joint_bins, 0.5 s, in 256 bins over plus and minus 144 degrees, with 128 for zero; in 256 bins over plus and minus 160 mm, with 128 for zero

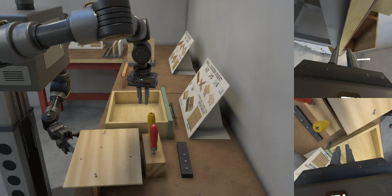R joints 106 15 -109 104 -67 10 103, 501 -85 1032, 2 8 -100, -97 23 0, 16. L joints -10 14 -86 85 40 20 -85, 197 -97 789, 67 -74 0, 0 0 100, 24. Torso joints 805. Base. Camera 530 -995 1469, -1 91 -42, 100 2 0

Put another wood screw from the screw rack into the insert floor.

125 128 121 107 134 133 100 38 128 128 128 128 128 128 128 55 129 128 128 128
